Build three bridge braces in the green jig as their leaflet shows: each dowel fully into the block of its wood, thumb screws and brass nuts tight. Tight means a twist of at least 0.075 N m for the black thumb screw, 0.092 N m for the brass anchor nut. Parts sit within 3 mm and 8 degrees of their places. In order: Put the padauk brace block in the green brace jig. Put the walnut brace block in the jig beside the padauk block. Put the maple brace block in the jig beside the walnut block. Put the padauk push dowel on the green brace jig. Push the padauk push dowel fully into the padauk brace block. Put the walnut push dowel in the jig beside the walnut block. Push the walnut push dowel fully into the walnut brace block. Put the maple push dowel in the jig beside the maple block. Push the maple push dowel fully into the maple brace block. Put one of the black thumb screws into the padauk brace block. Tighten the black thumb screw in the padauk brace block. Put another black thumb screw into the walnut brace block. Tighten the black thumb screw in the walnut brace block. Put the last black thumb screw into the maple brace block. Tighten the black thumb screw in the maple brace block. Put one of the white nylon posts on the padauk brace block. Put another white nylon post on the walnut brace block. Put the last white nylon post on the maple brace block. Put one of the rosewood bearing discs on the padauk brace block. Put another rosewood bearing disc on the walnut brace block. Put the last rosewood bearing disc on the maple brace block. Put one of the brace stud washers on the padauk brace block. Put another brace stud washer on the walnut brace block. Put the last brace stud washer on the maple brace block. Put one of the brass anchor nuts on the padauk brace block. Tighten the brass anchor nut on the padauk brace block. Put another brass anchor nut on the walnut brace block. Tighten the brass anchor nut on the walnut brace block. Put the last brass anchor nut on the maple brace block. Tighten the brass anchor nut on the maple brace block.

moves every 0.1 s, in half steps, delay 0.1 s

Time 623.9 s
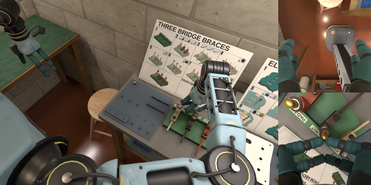C554 R559653341500600499401500483002t519491609i519509609m481506608r481494608e540593267 L401628376500600500585500447112t519566631i519434631m481434631r481566631e331545360

R523502491500650500500
R520502488500650500500
R517502484500652500500
R514502479500652500500
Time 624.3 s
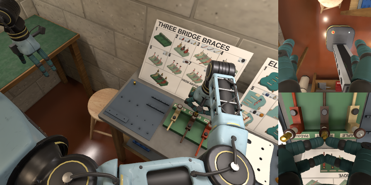C554 R563653340500600499422500563002t519491609i519509609m481506608r481494608e540593267 L401628376500600500585500447112t519566631i519434631m481434631r481566631e331545360

R511502475500650500500e502496483
R507502474500650500500e502498479
R500502473500650498500e501500477
R495502475500650500500e500502473
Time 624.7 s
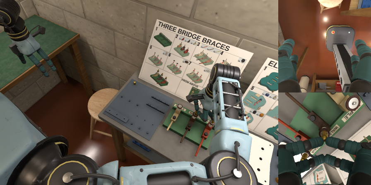C554 R565653336499600500496500600002t519491609i519509609m481506608r481494608e540593265 L401628376500600500585500447112t519566631i519434631m481434631r481566631e331545360

R491502475500650500500e500502473
R487502478500650500500e502498479
R484502481500652500500
R479502486500652500500
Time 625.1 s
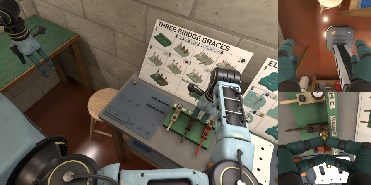C554 R563653332499600500572500569002t519491609i519509609m481506608r481494608e540593260 L401628376500600500585500447112t519566631i519434631m481434631r481566631e332545360

R476502491500650500500
R474502495500650500500
R475502499498650500500
R478502505498642500500
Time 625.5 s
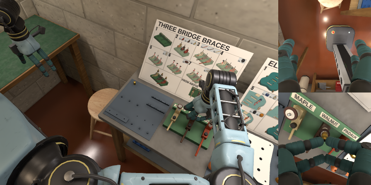C554 R560653331500600501600500492002t519491609i519509609m481506608r481494608e540594257 L401628376500600500585500447112t519566631i519434631m481434631r481566631e332545360

R481502506500630500500e501498506
R485502507500604500500
R489502504500576500500
R493502504500546500500
